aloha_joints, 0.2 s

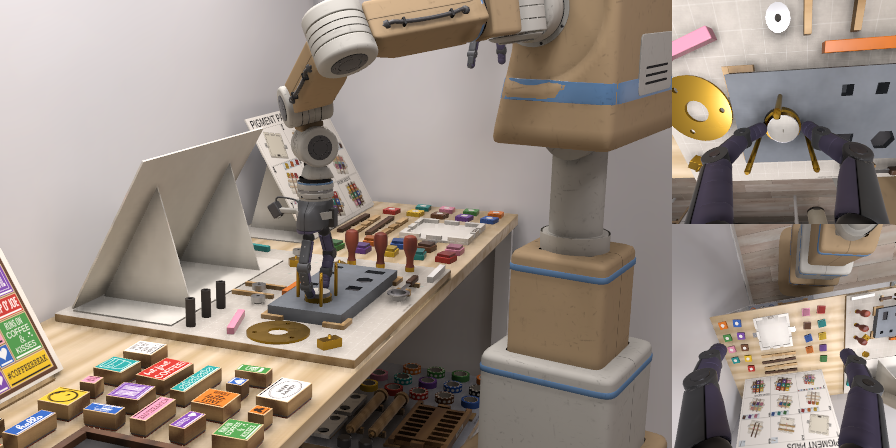R joints 132 30 -93 124 -84 40 96, 287 -195 401, 0 0 -100, 0 100 0, 126, tips 0 -74 146, 0 74 147. L joints 81 62 -115 104 -59 -11 -130, 292 417 61, -3 1 -100, 18 -98 -1, 39, tips 0 28 146, 0 -27 147. Torso joints 601. Base. Camera -598 1701 540, 54 -81 -23, -83 -56 1
[1.409, 1.087, -2.016, 1.815, -1.037, -0.199, -2.267, 0.31, 0.000, 0.028, 0.146, 0.000, -0.027, 0.147, 2.304, 0.518, -1.627, 2.166, -1.458, 0.693, 1.672, 1.00, 0.000, -0.074, 0.146, 0.000, 0.074, 0.147, 0.601, 0.000, 0.000, 0.000]

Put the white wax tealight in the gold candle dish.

[1.447, 1.110, -2.000, 1.853, -1.086, -0.185, -2.232, 0.34, 0.000, 0.030, 0.146, 0.000, -0.030, 0.147, 2.304, 0.518, -1.626, 2.167, -1.457, 0.693, 1.673, 1.00, 0.000, -0.074, 0.146, 0.000, 0.074, 0.147, 0.601, 0.000, 0.000, 0.000]
